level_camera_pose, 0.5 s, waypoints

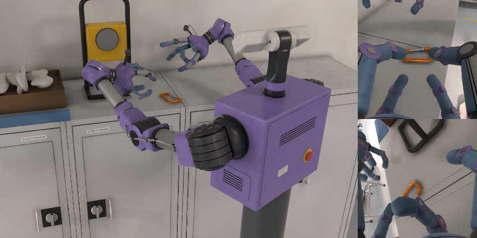R 1 754 2088, -78 54 -30, 51 84 20, 71, tips 0 -116 178, 77 0 179, 0 -26 113, -77 0 179. L -122 778 1893, 74 38 55, 64 -65 -41, 60, tips 0 40 179, 39 0 179, 0 -40 179, -40 0 179. Camera 884, 1 45 89, 100 -2 0
R500689772422554470551584520071t500500500i500500500m500500500r500500500 L470694723574538555564435459060t500500500i500500500m500500500r500500500

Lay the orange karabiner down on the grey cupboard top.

done
